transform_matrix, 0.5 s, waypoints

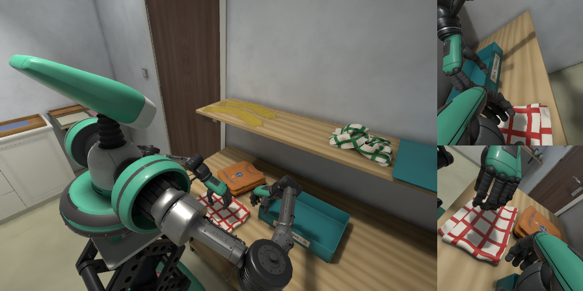R 425 -304 118, 1 2 -100, 21 98 2, 40, tips 15 19 125, 21 75 126, 4 75 125, -12 75 122, -27 77 109. L 319 -159 115, 0 -2 -100, -37 93 -2, 40, tips 15 -19 125, 21 -74 125, 4 -74 125, -12 -75 122, -27 -77 109. Base. Camera -128 -585 786, 63 59 -51, 68 -74 -1
right matrix: -0.978 0.208 0.006 0.425 0.208 0.978 0.020 -0.304 -0.001 0.021 -1.000 0.118; gripper: 0.040; thumb: 0.015 0.019 0.125; index: 0.021 0.075 0.126; middle: 0.004 0.075 0.125; ring: -0.012 0.075 0.122; little: -0.027 0.077 0.109
left matrix: -0.929 -0.369 0.000 0.319 -0.369 0.929 -0.024 -0.159 0.009 -0.023 -1.000 0.115; gripper: 0.040; thumb: 0.015 -0.019 0.125; index: 0.021 -0.074 0.125; middle: 0.004 -0.074 0.125; ring: -0.012 -0.075 0.122; little: -0.027 -0.077 0.109
base: 0.000 0.000 0.000

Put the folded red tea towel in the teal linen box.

right matrix: -0.957 0.289 0.007 0.424 0.290 0.957 0.020 -0.321 -0.001 0.021 -1.000 0.127
left matrix: -0.898 -0.439 -0.001 0.319 -0.439 0.898 -0.016 -0.143 0.008 -0.014 -1.000 0.123; thumb: 0.015 -0.019 0.124; index: 0.021 -0.074 0.126; ring: -0.013 -0.075 0.121
